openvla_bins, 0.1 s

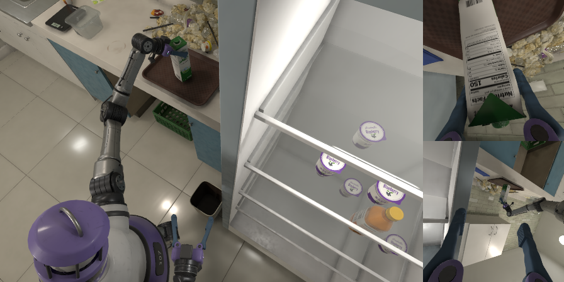R -60 246 770, 8 -78 62, -100 -4 7, 100. L -154 -433 1177, 61 -16 78, -65 -66 37, 72. Camera 1010, -4 -45 -89

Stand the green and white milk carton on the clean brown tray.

128 128 128 128 128 128 255 128 129 130 128 128 128 159
